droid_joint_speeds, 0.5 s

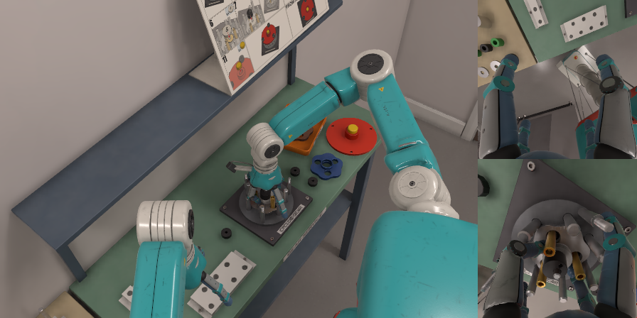R joints 65 88 -79 117 -90 70 -7, 380 -400 49, 0 1 -100, -64 -77 0, 36, tips 0 -25 123, 76 0 121, 0 25 123, -79 0 120. L joints 116 32 -74 81 -63 97 -15, 419 17 322, 0 0 -100, 0 -100 0, 126, tips 0 73 123, 73 0 123, 0 -73 123, -73 0 123. Torso joints 457. Camera 197 328 1100, 21 -61 -77, -96 -27 -5

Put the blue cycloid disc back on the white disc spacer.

[0.00, 0.00, 0.00, 0.00, 0.00, 0.00, 0.00, 0.65, 0.000, -0.016, 0.003, 0.003, 0.000, -0.002, 0.000, 0.018, 0.003, -0.003, 0.000, -0.002, 0.00, 0.00, 0.00, 0.00, 0.00, 0.00, 0.00, 0.00, 0.000, 0.000, 0.000, 0.000, 0.000, 0.000, 0.000, 0.000, 0.000, 0.000, 0.000, 0.000, 0.000]
